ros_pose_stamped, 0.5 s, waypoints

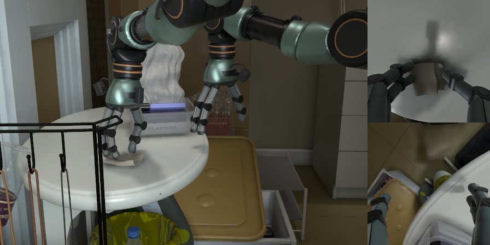R 560 -155 700, 0 0 -100, 0 100 0, 126, tips 0 -75 146, 12 74 147, -12 74 147. L 618 81 673, 1 12 -99, 23 -97 -12, 46, tips 0 32 145, 12 -32 147, -12 -30 146. Camera -133 576 973, 72 -64 -27, -67 -75 0
right_pose: {position: {x: 0.5595, y: -0.1546, z: 0.6996}, orientation: {x: 0.000, y: -1.000, z: 0.000, w: 0.001}}
right_gripper: {position: 0.1261}
right_thumb: {thumb_x: 0.0000, thumb_y: -0.0749, thumb_z: 0.1456}
right_index: {index_x: 0.0115, index_y: 0.0736, index_z: 0.1467}
right_middle: {middle_x: -0.0115, middle_y: 0.0736, middle_z: 0.1467}
left_pose: {position: {x: 0.6179, y: 0.0814, z: 0.6733}, orientation: {x: -0.992, y: -0.113, z: -0.010, w: 0.061}}
left_gripper: {position: 0.0458}
left_thumb: {thumb_x: 0.0000, thumb_y: 0.0319, thumb_z: 0.1450}
left_index: {index_x: 0.0115, index_y: -0.0324, index_z: 0.1468}
left_middle: {middle_x: -0.0115, middle_y: -0.0296, middle_z: 0.1464}

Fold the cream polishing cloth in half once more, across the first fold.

right_pose: {position: {x: 0.5599, y: -0.1540, z: 0.6995}, orientation: {x: 0.000, y: -1.000, z: 0.000, w: 0.001}}
left_pose: {position: {x: 0.6223, y: 0.0831, z: 0.7032}, orientation: {x: -0.998, y: -0.059, z: -0.013, w: 0.030}}
left_gripper: {position: 0.0403}
left_thumb: {thumb_x: 0.0000, thumb_y: 0.0293, thumb_z: 0.1450}
left_index: {index_x: 0.0115, index_y: -0.0284, index_z: 0.1463}
left_middle: {middle_x: -0.0115, middle_y: -0.0286, middle_z: 0.1464}
